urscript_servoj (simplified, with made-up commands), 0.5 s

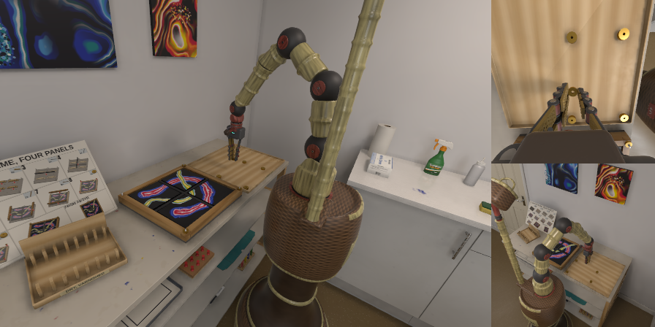R joints 17 10 35 100 -1 35 75, 511 -146 953, -1 -1 -100, -100 1 1, 19. Torso joints 265. Base. Camera -106 883 1515, 41 -79 -45, -86 -51 10
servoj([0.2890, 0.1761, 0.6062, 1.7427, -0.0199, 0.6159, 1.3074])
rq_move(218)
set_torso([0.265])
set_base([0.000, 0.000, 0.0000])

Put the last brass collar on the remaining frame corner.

servoj([0.0407, 0.2240, 0.5890, 1.6824, -0.0014, 0.6457, 1.5401])
rq_move(235)
